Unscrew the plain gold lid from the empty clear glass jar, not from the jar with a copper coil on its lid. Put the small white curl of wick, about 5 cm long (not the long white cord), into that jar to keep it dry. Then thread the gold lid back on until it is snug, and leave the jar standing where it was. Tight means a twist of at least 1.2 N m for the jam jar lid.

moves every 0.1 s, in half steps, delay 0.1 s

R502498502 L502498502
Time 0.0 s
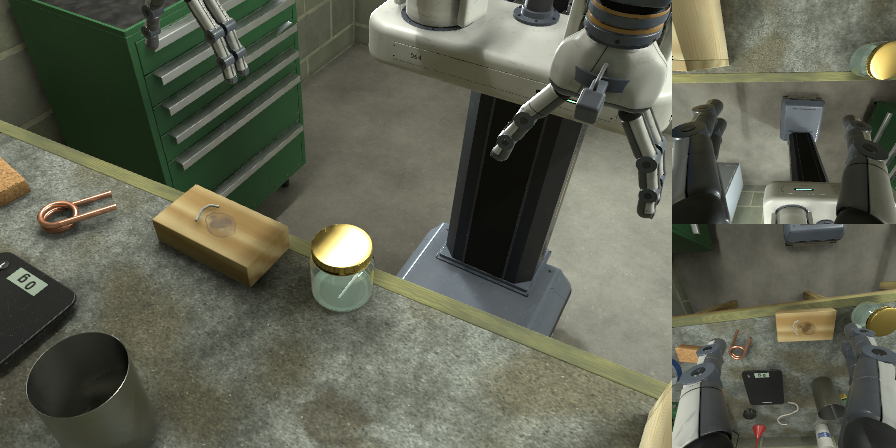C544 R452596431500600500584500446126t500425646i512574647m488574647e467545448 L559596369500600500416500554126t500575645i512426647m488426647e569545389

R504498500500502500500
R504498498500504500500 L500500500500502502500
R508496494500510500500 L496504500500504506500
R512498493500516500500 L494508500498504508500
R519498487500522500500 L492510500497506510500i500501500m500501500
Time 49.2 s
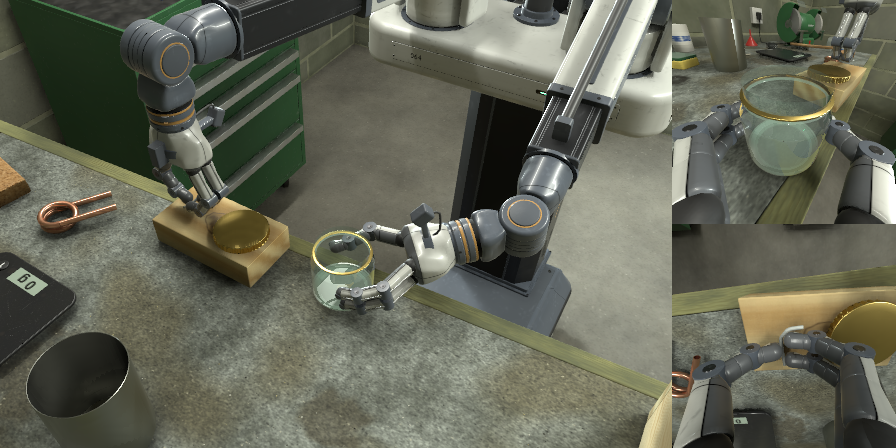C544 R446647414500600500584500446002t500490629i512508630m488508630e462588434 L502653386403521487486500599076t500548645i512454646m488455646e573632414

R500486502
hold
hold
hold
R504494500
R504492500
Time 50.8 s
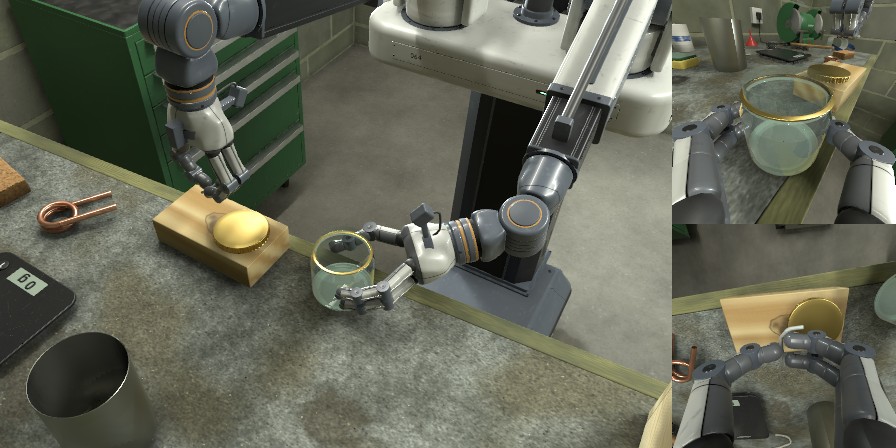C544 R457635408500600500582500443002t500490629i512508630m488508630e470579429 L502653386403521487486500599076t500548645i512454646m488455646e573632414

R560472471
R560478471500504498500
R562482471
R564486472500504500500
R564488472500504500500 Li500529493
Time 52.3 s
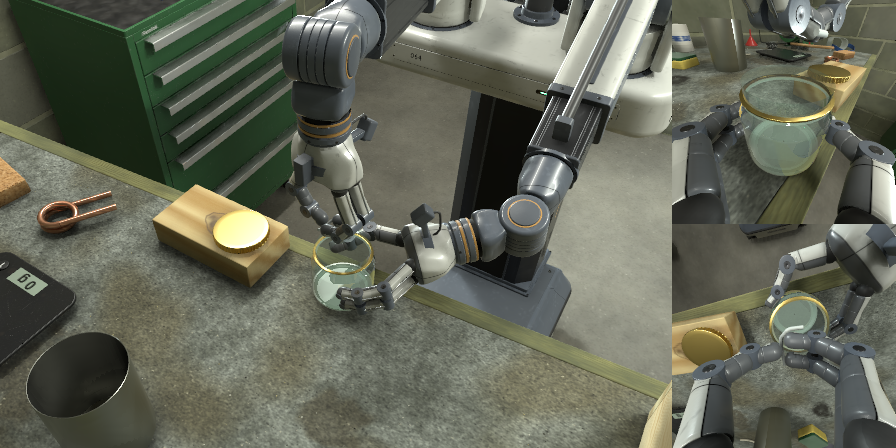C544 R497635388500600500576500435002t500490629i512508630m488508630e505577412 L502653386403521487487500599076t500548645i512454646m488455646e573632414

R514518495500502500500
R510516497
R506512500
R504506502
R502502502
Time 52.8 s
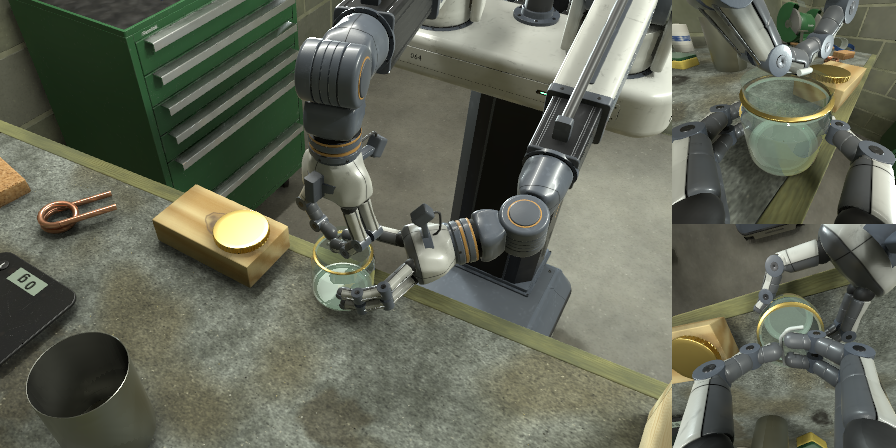C544 R499640387500600500576500435002t500490629i512508630m488508630e507581410 L502653386403521487487500599076t500548645i512454646m488455646e573632414

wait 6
R500496502
hold
hold
hold
hold
R502500504
hold
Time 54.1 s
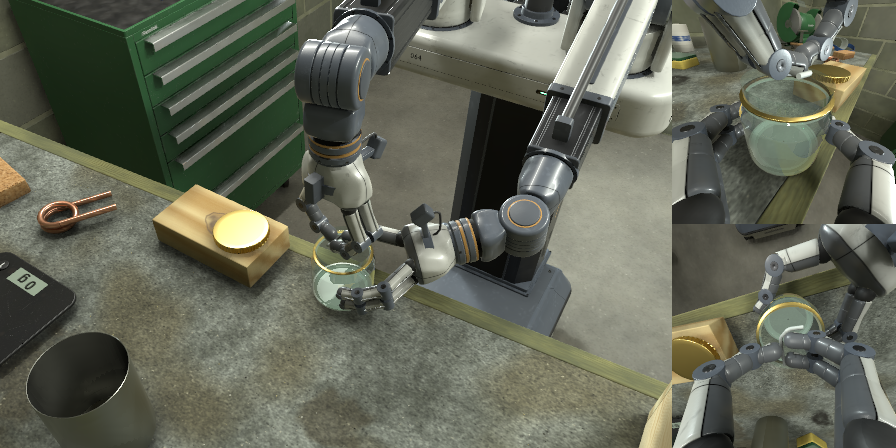C544 R499640387500600500576500435002t500490629i512508630m488508630e507582410 L502653386403521487487500599076t500548645i512454646m488455646e573632414

R502502502
R502502502
hold
R500500502
hold
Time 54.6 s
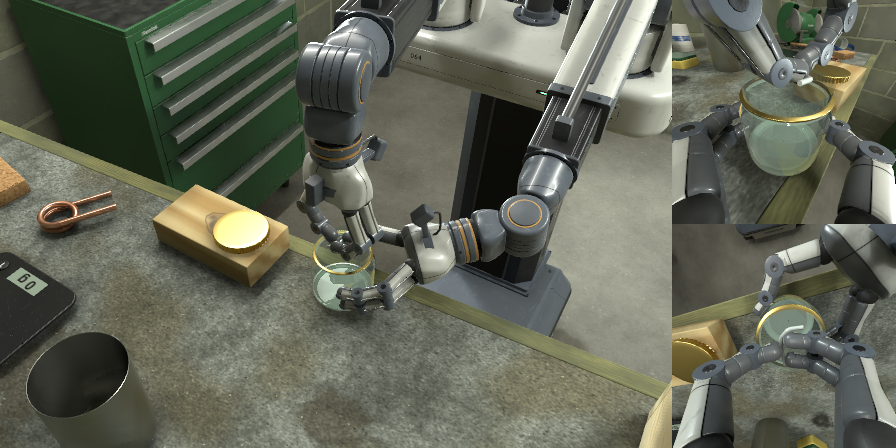C544 R500641387500600500576500435002t500490629i512508630m488508630e507583411 L502653386403521487487500599076t500548645i512454646m488455646e573632414

R500498502
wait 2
Rt500501499m500500501
Rt500501500i500499500m500499500
Rt500498500i500502500m500502500
Rt500497500i500503500m500503499
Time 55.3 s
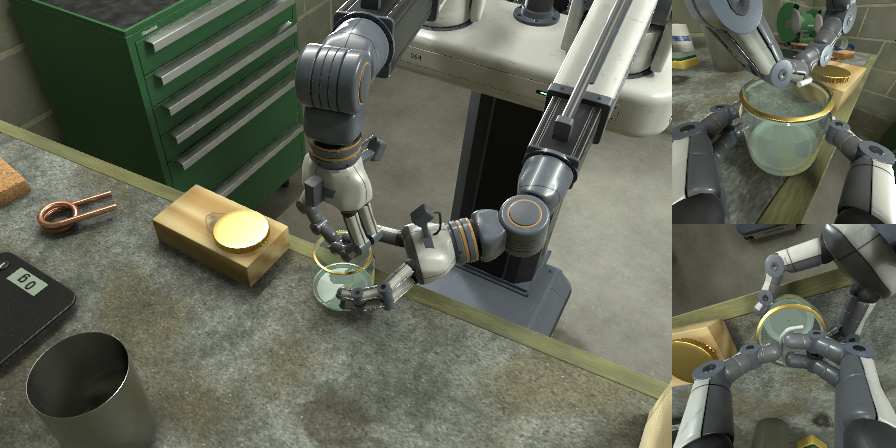C544 R499641387500600500576500435002t500489629i512508630m488508631e507583411 L502653386403521487487500599076t500548645i512454646m488455646e573632414

Rt500495500i500505500m500505500
Rt500492500i500510500m500510500
Rt500493500
hold
hold
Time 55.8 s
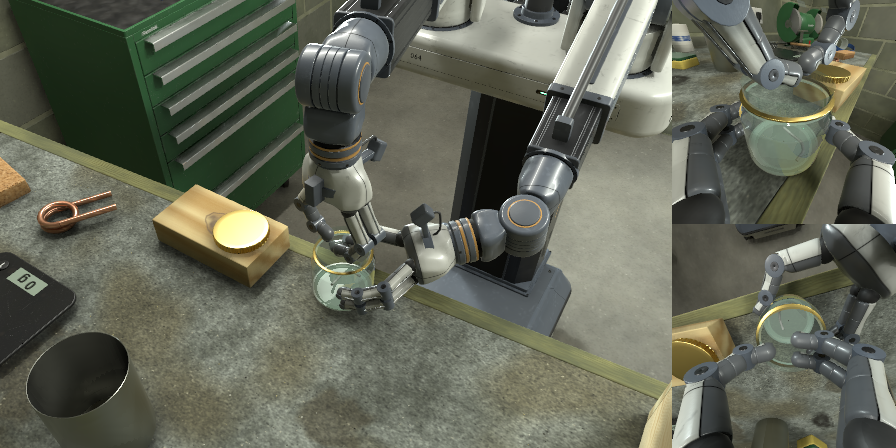C544 R499641387500600500576500435017t500482629i512516630m488516630e507583411 L502653386403521487487500599076t500548645i512454646m488455646e573632414

hold
hold
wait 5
R502496502
R502494502
R500490502500498500500
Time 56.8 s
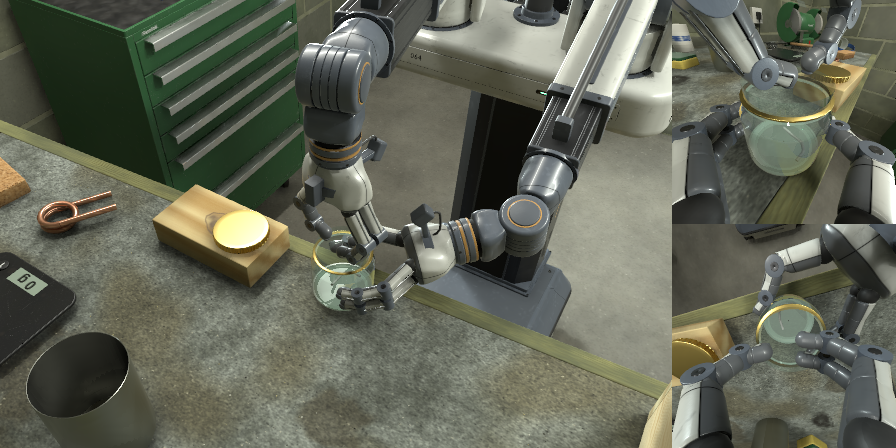C544 R499641387500600500576500435022t500480629i512519630m488519630e507583411 L502653386403521487487500599076t500548645i512454646m488455646e573632414

R500488504500494500500t500496500i500504500m500504500
R498484504500492500500t500488500i500512500m500512500
R498482504500490500500t500485505i500520510m500520510
R494480506500490500500t500481513i500526516m500526516
R492478506500488500500t500476515i500528514m500528514
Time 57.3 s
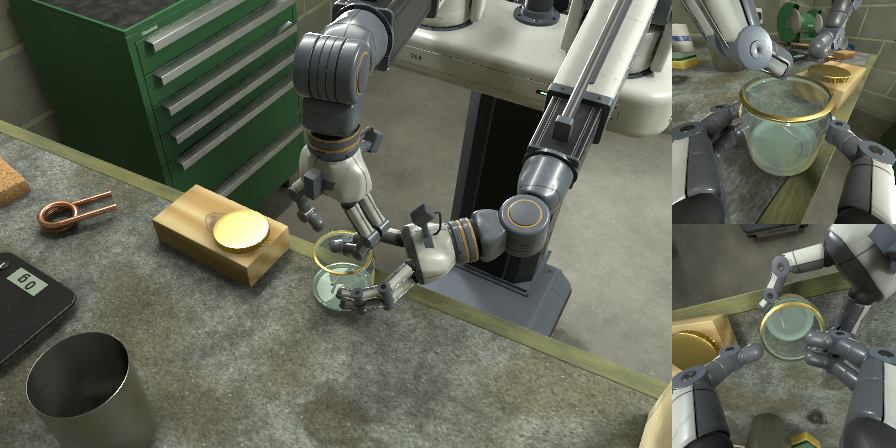C544 R499638387500600500580500439048t500468632i512533636m488533636e507581411 L502653386403521487486500599076t500548645i512454646m488455646e573632414

R490476507500486500500t500470511i500523507m500523507
R487476509500482500500t500469505i500526502m500526502
R483476513500480500500t500480502i500517501m500517501
R477476513500480500500t500487499i500512500m500512500
R473478512500480500500i500505500m500505500
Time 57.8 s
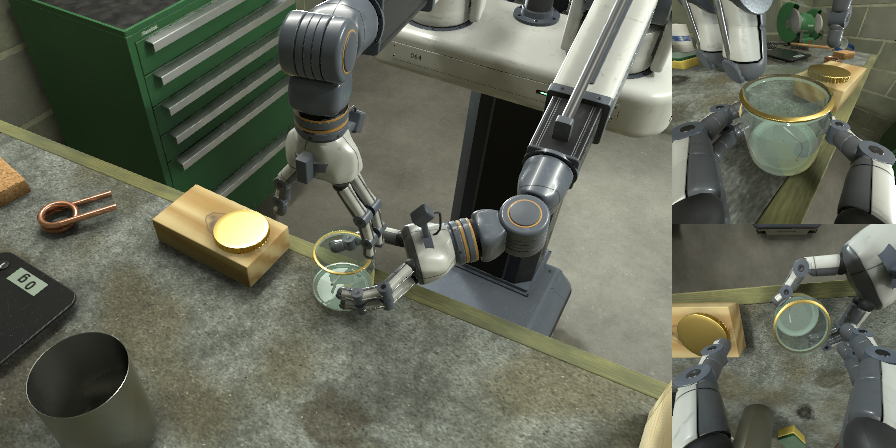C544 R495633389500600500588500452125t500429646i512571647m488571647e504576412 L502653386403521487487500599076t500548645i512454646m488455646e573632414

R471482512500480500500
R469484514500478500500t500498500
R467486516500478500500
R465488518498480502500
R465492518498480502500
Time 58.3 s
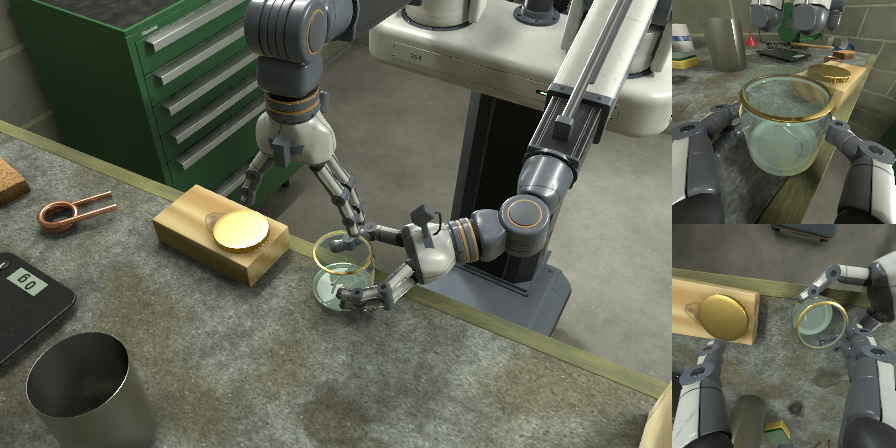C544 R487629392500600500595500469126t500424646i512574647m488574647e497573414 L502653386403521487487500599076t500548645i512454646m488455646e573632414

R463496520500480500500
R465500518500478500500
R465504518500480500500
R467506518500480500500
R467508520500480500500
